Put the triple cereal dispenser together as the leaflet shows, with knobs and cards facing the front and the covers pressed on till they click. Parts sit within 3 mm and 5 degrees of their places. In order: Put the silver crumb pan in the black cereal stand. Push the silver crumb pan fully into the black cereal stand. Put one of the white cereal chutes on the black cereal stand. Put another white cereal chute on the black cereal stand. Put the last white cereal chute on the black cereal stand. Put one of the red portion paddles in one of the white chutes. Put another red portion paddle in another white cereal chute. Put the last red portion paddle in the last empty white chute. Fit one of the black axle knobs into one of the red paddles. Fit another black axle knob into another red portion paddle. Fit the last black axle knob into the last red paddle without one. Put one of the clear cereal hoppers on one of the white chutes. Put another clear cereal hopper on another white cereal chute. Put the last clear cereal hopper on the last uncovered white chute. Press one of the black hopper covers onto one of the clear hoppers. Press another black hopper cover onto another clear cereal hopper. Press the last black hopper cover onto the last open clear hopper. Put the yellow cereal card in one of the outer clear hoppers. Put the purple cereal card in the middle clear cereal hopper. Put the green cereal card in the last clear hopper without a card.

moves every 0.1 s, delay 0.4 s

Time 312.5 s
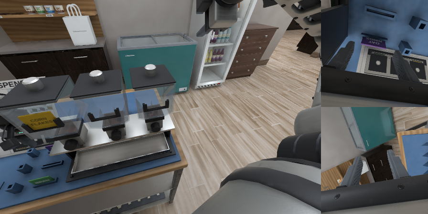C542 R531515357493553584506585447050e599519311 L391607316497600509403500476077e388529243 E469543

L500515501
L500512500
L500509500
L500506500
hold
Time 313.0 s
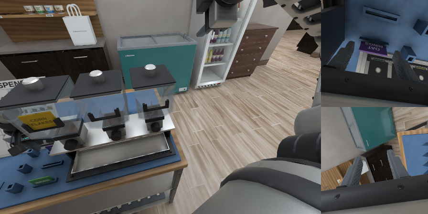C542 R531515357493553584506585447050e599519311 L391614316497599510403500475077e388532243 E469543

hold
L501500500500500500473
hold
hold
hold
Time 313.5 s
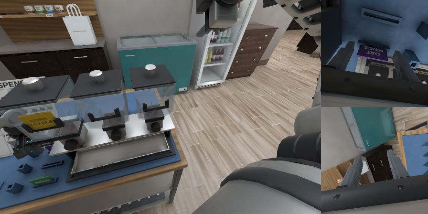C542 R531515357493553584506585447050e599519311 L391617316497599510403500475077e388535244 E469543

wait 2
L500497500e500494499
L500492500
L500485500
L498479499501500500500
L498471497
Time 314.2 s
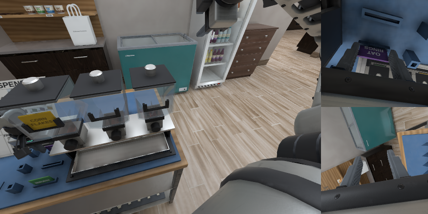C542 R531515357493553584506585447050e599519311 L391617316497599510403500475059e388535244 E469543

L497464494502500501500
L497459489504500502500e490476477
L497456484504500502500e489475470
L499455480504500501500e490477467
L501455477504500501500e492479467
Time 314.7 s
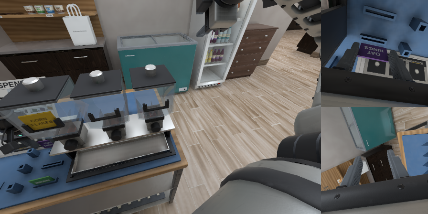C542 R531515357493553584506585447050e599519311 L390606315497599511403500476059e387529241 E469543

L505456476503500501500
L508456476503500501500
L511457475502500501500
L514457475501500501500
L518458477501500501500e502485479
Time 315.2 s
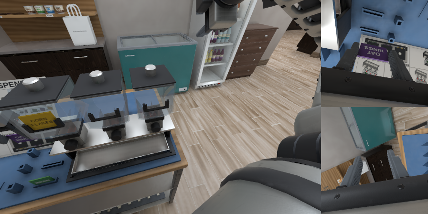C542 R531515357493553584506585447050e599519311 L390581304494598520403499475059e381516225 E469543

L522460479e504483484
L527462481
L531464483
L537468488
L541472492499500499500
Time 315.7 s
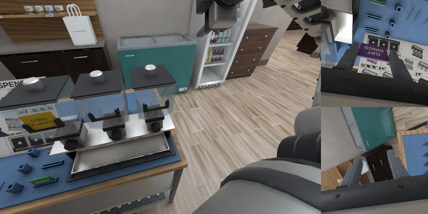C542 R531515357493553584506585447050e599519311 L397557291491597525403498475059e380509210 E469543

L545478497498500499500
L548484502497501499500e516475524
L549490507497501498500e520474529
L549494511497500498500
L549499514496500498500
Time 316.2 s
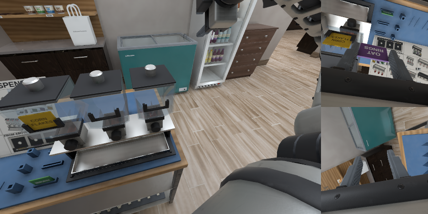C542 R531515357493553584506585447050e599519311 L417539284492597524403498475059e383499209 E469543

L548503517496500498500
L546505519496500498500e528489538
L542507520496500498500e529493536
L536510520496500498500e526498532
L529512519497500498500e522502528
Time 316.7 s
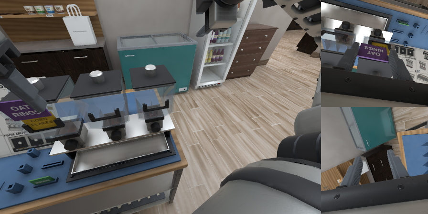C542 R531515357493553584506585447050e599519311 L444536288494598517403498476059e395487226 E469543

L519511516498500498500e516504521
L511510513
L504507510499501499500
L500504506
L499503503500500500500
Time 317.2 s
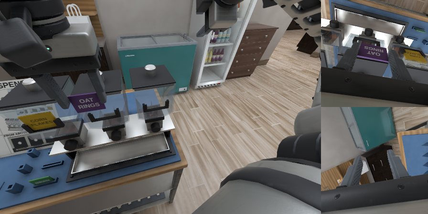C542 R531515357493553584506585447050e599519311 L464541299497600509403499476059e410484245 E469543

hold
hold
hold
hold
hold
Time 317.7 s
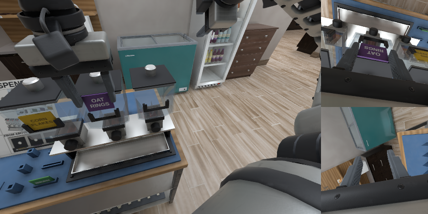C542 R531515357493553584506585447050e599519311 L466544303498600508403500476059e413486250 E469543

hold
L500500500501499500500
L500501500
L500503500501499501500
L501504500
L501504500
L500504500
L500503500
L500502500
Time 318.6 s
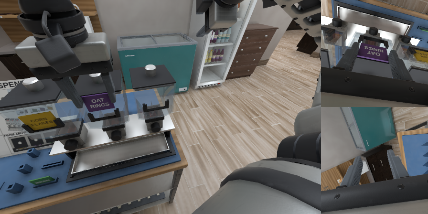C542 R531515357493553584506585447050e599519311 L466544303498600509403500475059e413486250 E469543

hold
hold
hold
L500502500
L500504500
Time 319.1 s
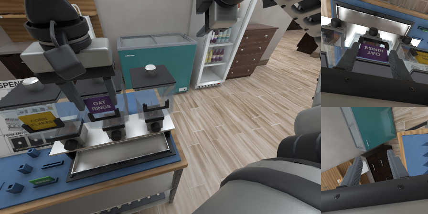C542 R531515357493553584506585447050e599519311 L466546303497599510403499475059e413487250 E469543

L499506500
L499507500
L500507500
L500506500
L500504500
L500503500
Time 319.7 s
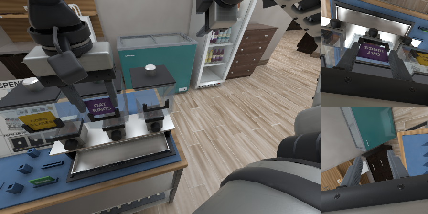C542 R531515357493553584506585447050e599519311 L466547303497599510403499475059e413487251 E469543

hold
hold
hold
L500499500500500500515
hold
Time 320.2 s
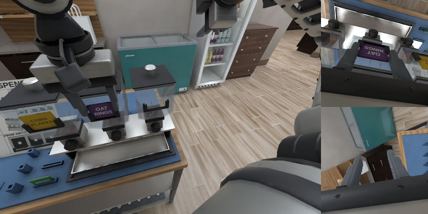C542 R531515357493553584506585447050e599519311 L466551303497599510403500475059e412488251 E469543

L500500500
hold
L500500498
L501498495
L501496491499500500500
L498494487497500499500
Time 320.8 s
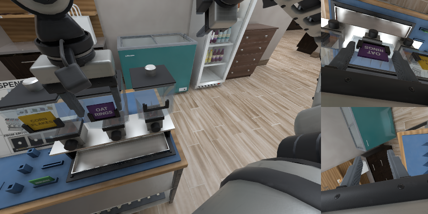C542 R531515357493553584506585447050e599519311 L466551303497599510403499475074e412488251 E469543

L493490485494500499500
L486486483491500499500e493497490
L479482484490500499500e490497487
L473477485490500499500e488499486
L471473487e487497483
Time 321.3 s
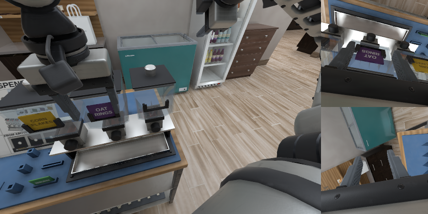C542 R531515357493553584506585447050e599519311 L465548298498600506403499475074e411488250 E469543

L473470489501500500500e487494477
L478469491506500501500
L483471494509500502500
L487478497510500502500
L491485499509500501500
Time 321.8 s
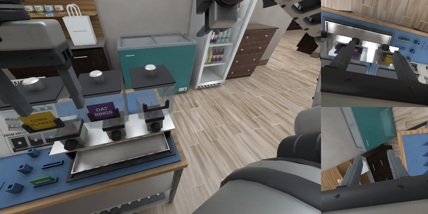C542 R531515357493553584506585447050e599519311 L452536290499600493403497475074e405486242 E469543

L495492500505500501500
L498497501
L500499501
L500500500500500500500
hold
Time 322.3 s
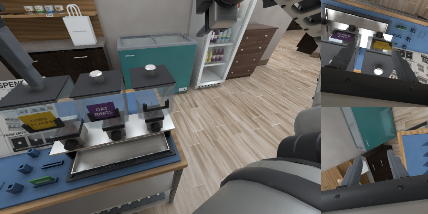C542 R531515357493553584506585447050e599519311 L444523288498600509403500475074e400484230 E469543

hold
B500500495
B500500482
R501500500 B500500465
L502500501 B500500451
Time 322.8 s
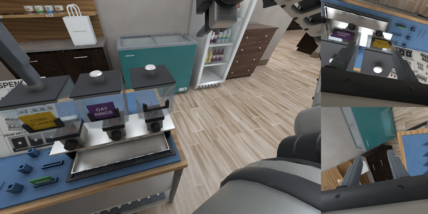C542 R531515357493553584506585447050e599519311 L444523288497599510403499475074e399483229 E469543

R502500500 B500500442
B500500441
B500500446
B500500457
B500500473
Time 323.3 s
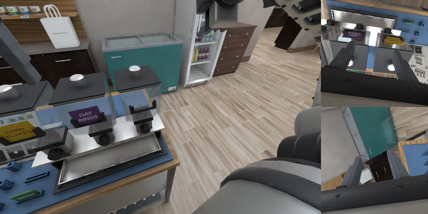C542 R531515357493553584506585447050e599519311 L444523288497599510403499475074e400483230 E469543

R499500500
R498500500 L498500499
hold
hold
hold
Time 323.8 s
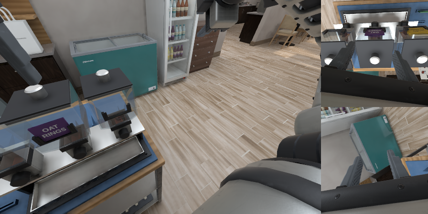C542 R531515357492553584506585447050e599519311 L444523288497600509403499475074e399483229 E469543

E504500
E523502
E554504
E588507
E612509
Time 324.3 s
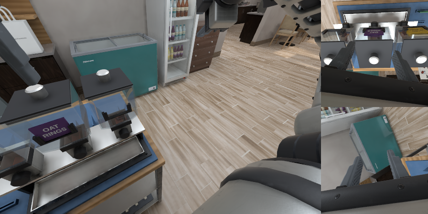C542 R531515357493553584506585447050e599519311 L444523288497599510403499475074e399483229 E469543

E622509
E615509
E591507
E555504
hold
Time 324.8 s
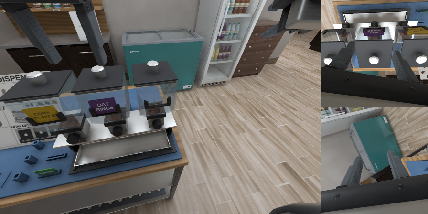C544 R578514336525553581485585449050e623518268 L471522305501599510401499514074e407483268 E492544

hold
hold
hold
hold
hold
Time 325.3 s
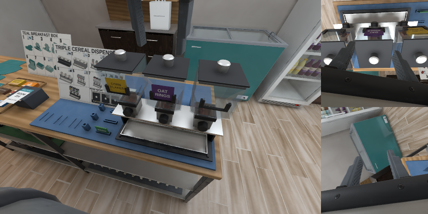C546 R612513300554553565467585458050e628518220 L501522311504599509413499550074e429482301 E514546

L498496503499500499505
L495492506498500499500
L489489512497500498500
L481489517495499497497
L472492520494498496500
L464497522494498496500
L460503522494498496500e471517497
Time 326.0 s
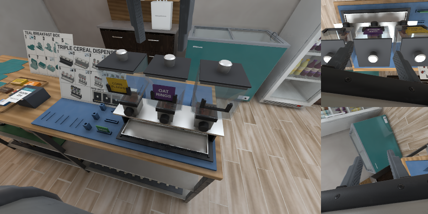C546 R612513299554553565467585459050e628518218 L501520313505600507414501551079e428483301 E514546

L459508521495497497500e471517495
L459512520495497498500e473519495
L459516519496497498500e474520494
L458519518497497499500e476520493
L459520517497497499500e478519492
